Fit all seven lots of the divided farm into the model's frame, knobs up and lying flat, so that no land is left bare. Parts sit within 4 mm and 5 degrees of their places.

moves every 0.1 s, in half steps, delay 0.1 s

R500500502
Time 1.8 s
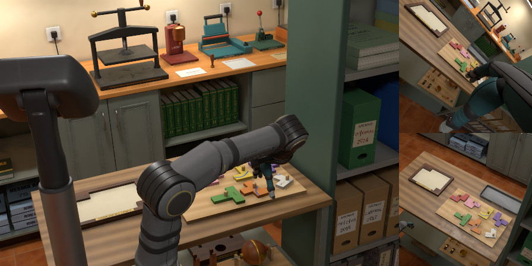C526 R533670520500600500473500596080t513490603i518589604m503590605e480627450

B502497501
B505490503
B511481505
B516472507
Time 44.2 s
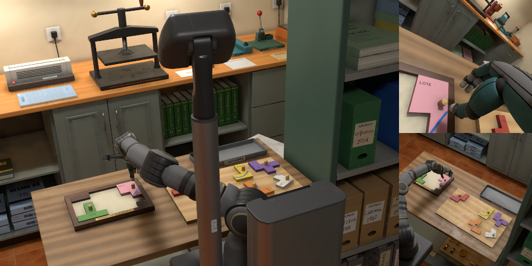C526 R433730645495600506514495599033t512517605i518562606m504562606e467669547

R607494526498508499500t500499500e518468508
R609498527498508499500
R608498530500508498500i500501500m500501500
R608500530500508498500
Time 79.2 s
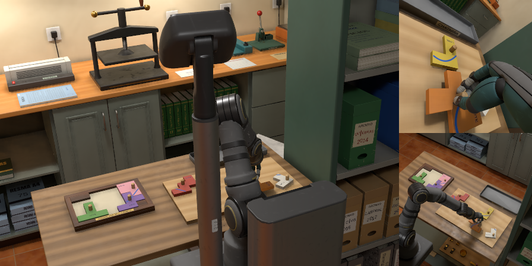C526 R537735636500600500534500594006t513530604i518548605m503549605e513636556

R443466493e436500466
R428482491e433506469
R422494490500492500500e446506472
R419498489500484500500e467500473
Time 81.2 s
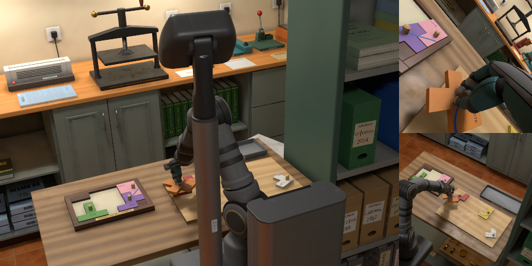C526 R470729627502600501458500591006t513530604i518548605m503549605e503634545

R417498489500466500500
R419498489500466500500
R419498489500466502500
R419500489500464502500
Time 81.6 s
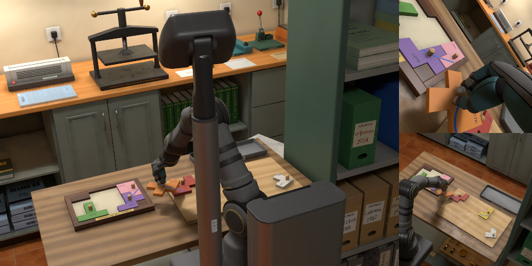C526 R456729625502600502441500580006t513530604i518548605m503549605e501636548

R417500489500464502500
R417500489502464500500
R417498489502466500500
R417498489502466500500
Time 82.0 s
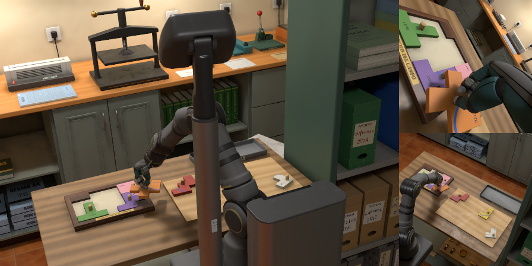C526 R441730623502600503425499566006t513530604i518548605m503549605e499639552

R417498489500466500500e469528518
R417498487500464500500e467532518
R415498488500466502500
R417502489500468502500t499506498m501497498
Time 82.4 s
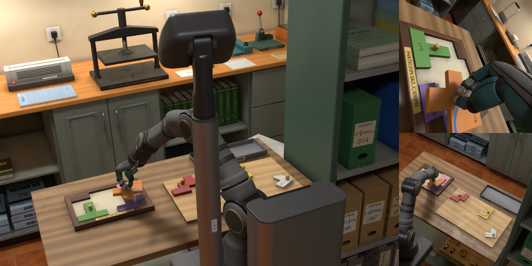C526 R427729621502600503413500549006t513530604i518548605m503549605e494643555

R425514489500478502500
R436526491
R459534493
R481536496
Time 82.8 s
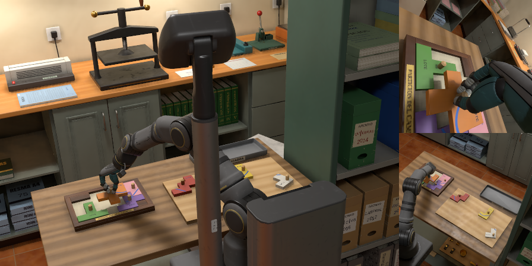C526 R414732619501600504407499538006t513530604i518548605m504549605e488650558

R496526501
hold
hold
hold
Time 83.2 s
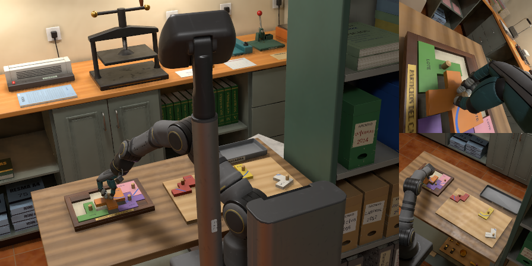C526 R413737619501600504408499538006t513530604i518548605m504549605e486653560

R502500500
R502502500498498499500
R501504498495498495500
R501506498493500496500
R501508496495500495500t501506499i500498500
R504508499
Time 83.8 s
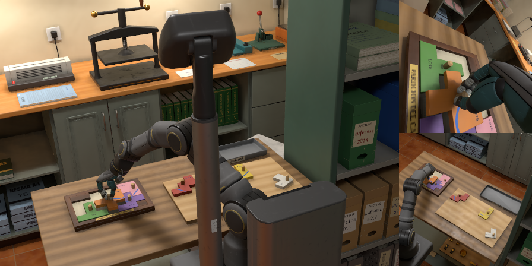C526 R412737618502600502407502537006t513530604i518548605m504549605e485654560

R504506499
R502508501
R502510501
R502512501
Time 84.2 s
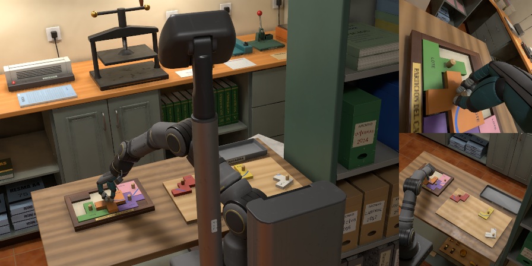C526 R413739618504600501407503537006t513530605i518548606m504549605e484655560

R502512500
R502510500
R502506500
hold
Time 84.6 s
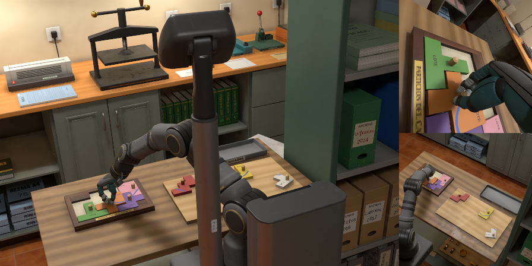C526 R413741618504600501407503537006t513530605i518548606m504549605e484656561

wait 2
R502500500500498500500
R501498498
R501496498498496500500
hold
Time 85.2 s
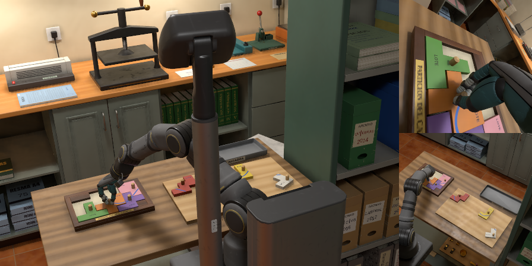C526 R413741618504600501407503537006t513530605i518548606m504549604e484656561

hold
hold
R502500500
R502502500498500500500
R504502501497500503500
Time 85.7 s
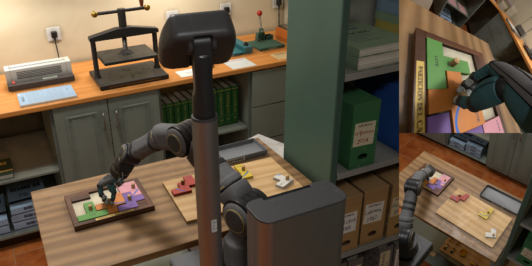C526 R413741617503600500407503536006t513530605i518548606m504549604e485656561

R504502501495498503500
R504502501494498501500
R502504501494498501500
R502502501496500501500t501506498i499497499m500497500
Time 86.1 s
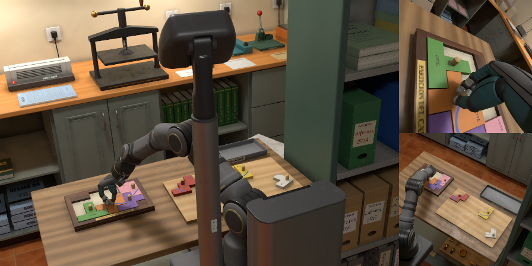C526 R413742617502600498406503535006t513530605i518548606m504549604e485657563

hold
Rt500503498i500498499m500498499
hold
Rt500504499
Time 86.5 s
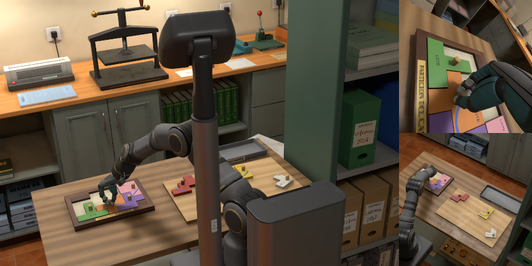C526 R413742617502600496406503535006t514530604i517548606m504550605e486657563

Rt500504499
hold
hold
R504498499
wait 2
R501500498
Rt500504499i499497499m500497499
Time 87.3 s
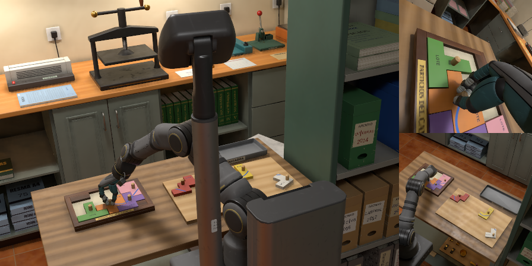C526 R413742617502600496406503535006t514530604i518548605m504550605e486657563

Rt500505499i499496499
Rt500505498
Rt500502499i500498499m500498499
Rt500499500i501500500m501500500
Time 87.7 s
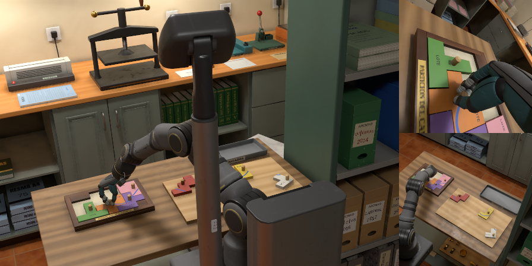C526 R413742617502600496406503535006t513530604i517548605m504550605e486657563

Ri500501500m500501500
Rt500498500i500502500m500502500
Rt500497500i500503500m500502500
Rt500496500i500503500m500503500
R502498501t500491500i500509500m500509500
Rt500491500i500509500m500509500
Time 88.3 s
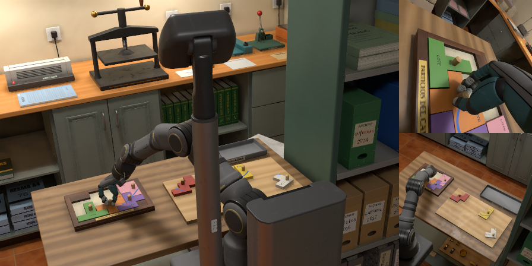C526 R413742617502600496406503535012t513527604i518551605m504553605e486657563

Rm500505500
hold
hold
hold
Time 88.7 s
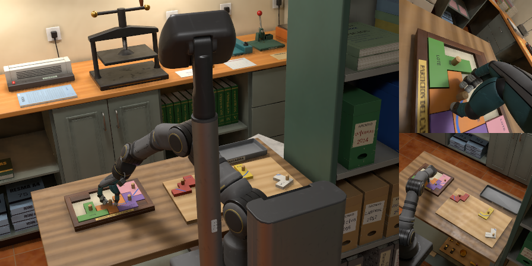C526 R413742617502600496406503535029t513518604i518560605m504561605e486657563

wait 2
R502482500t500499500
R504462501i500501500m500501500
R514438505500502500500
R526428512500506502500t500498500i500502500m500502500
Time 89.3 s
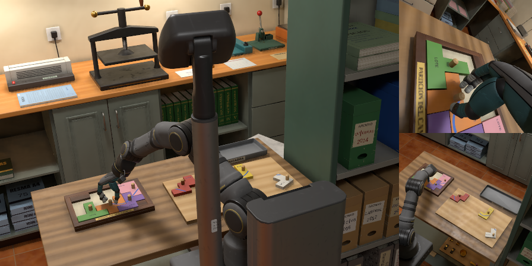C526 R414738617502600496406503535030t513518604i518561605m504561605e486656563

R549442523500508502500
R572464534502508501500
R588486543502508500500i500501500
R595494545502508500500t500499500i500501500m500501500
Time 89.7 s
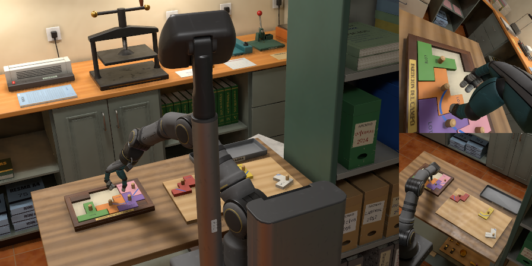C526 R422730621501600497408502539033t513516604i518562605m504563605e491650561

R595498545500510500500
R595498545500510500500t500498500i500501500m500502500e537486510
R595498545500508500500i500501500e535488510
R595498545502508500500i500502500
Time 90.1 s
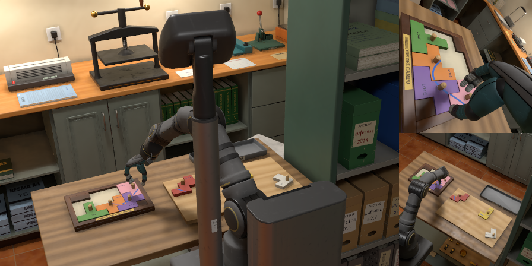C526 R438729629500600497410502544036t513515604i518563605m504564605e499646563

R596500547502508501500
R595500545502510501500t500498500m500501500
R595498545500510500500i500501500
R595498545502508500500i500501500m500502500
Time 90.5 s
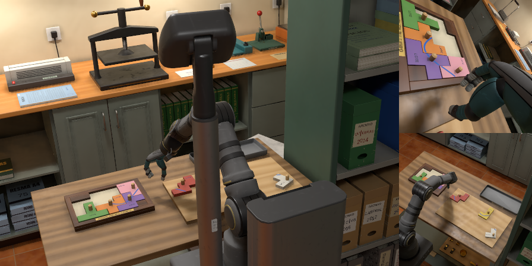C526 R455729637500600499413500549038t513514604i518565605m504565605e506645565

R595500545502508500500m500501500
R591504544502508500500t500499500i500501500m500501500
R570514535
R546522522500504500500
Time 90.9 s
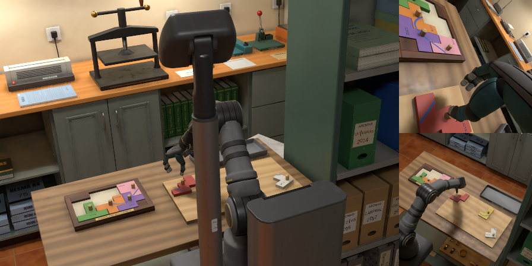C526 R470729644500600500415500553041t513513604i518566605m504566605e512645567

R523520509
R509512504
hold
hold
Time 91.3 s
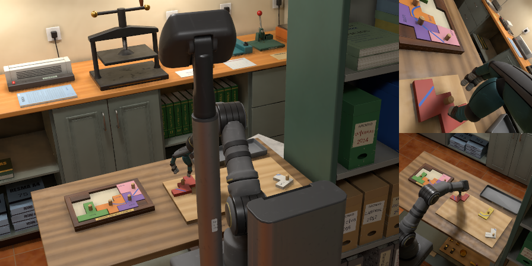C526 R475733646500600499416500554041t513512604i518566605m504566605e514647569

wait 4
R498498500
hold
hold
hold
R502506500t500501500i500499500
R502512500t500503500i500497500m500497500
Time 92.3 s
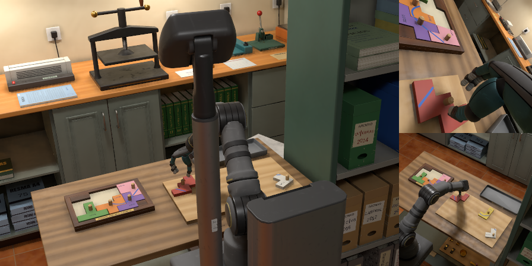C526 R474732646500600499416500554041t513512604i518566605m504566605e514647569

R501522498t500504500i500498500m500499500
R501528498500502500500t500506500i500496500m500498500
R501532498t500504500i500496500m500496500
R500532498t500502500i500497500m500498500
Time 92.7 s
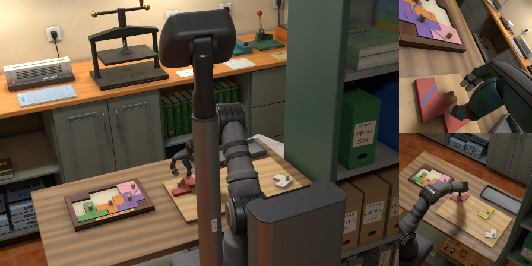C526 R474736646500600499416500554036t513516604i518564605m504565605e515648570

R500528498502500500500t500505499i500495499m500497499
R500522498t500502500i500498500m500497500
R500512500t500502500i500497500m500499500
Rt500499501i500501501m500499501
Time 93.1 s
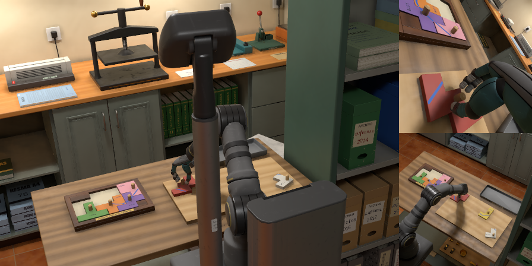C526 R474741646500600500416500554027t513520604i518559605m504561605e515650572

Rt500501500i500499500
Rt500499500i500501500m500499500
Rt500504500i500494500m500495500
Rm500494500
Ri500494500
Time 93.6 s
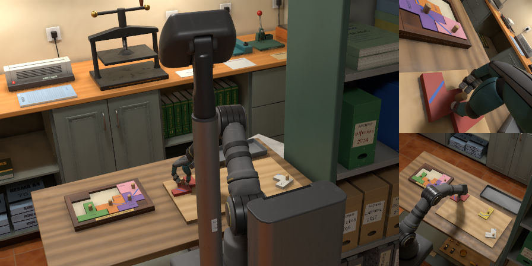C526 R474741646500600500416500554023t513521604i518556606m504558606e515650572

Rt500504500i500493499m500494499
Rm500494499
Rt500504500i500496500m500495500
Rt500504500m500496500
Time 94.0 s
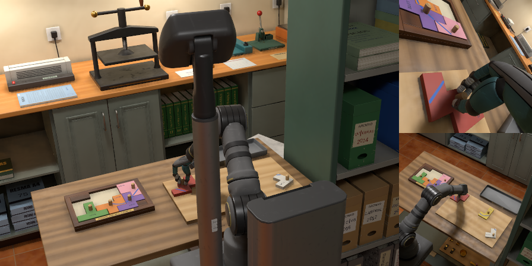C526 R474741646500600500416500554012t513525604i518549605m504551605e515650572

Rt500504500
Rt500504500m500499500
Rt500503499i500497499m500499499
Rt500506498i499495498m500498499
Rm500497499
Rm500496499
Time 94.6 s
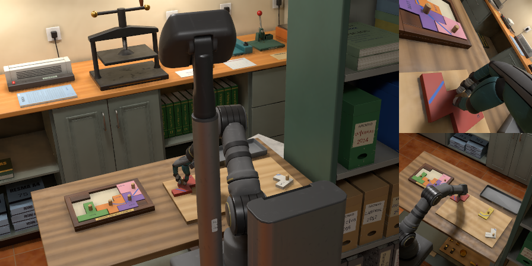C526 R474741646500600500416500554007t513529604i518547605m504549605e515650572

Rt500504499i500497500
Rm500497499
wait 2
R502498500
R502494500
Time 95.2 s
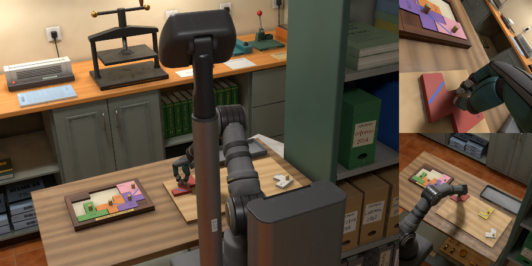C526 R474741646500600500416500554006t513528604i518546606m503548605e515650572

R500490500
R500486502
R500484502
R500484500
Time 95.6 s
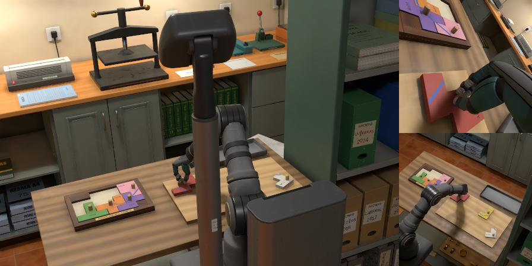C526 R474740646500600500416500554006t513528604i518546606m503548605e515649572

R500486500
R502488500
hold
hold
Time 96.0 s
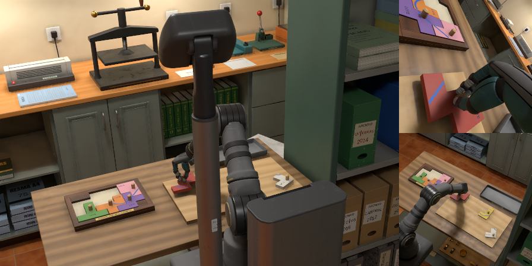C526 R474738646500600500416500554006t513528604i518546606m503548605e515648571

hold
R500484500
R496470499
R481456496
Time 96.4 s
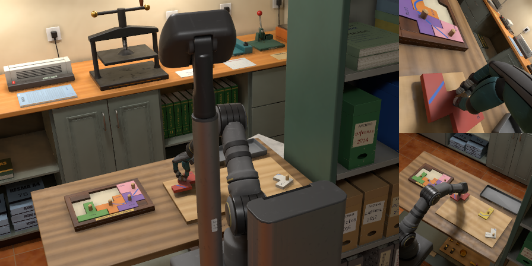C526 R474737646500600500416500554006t513528604i518546606m503548605e515648571

R463454492
R442466489
R427482487500498500500
R418494485
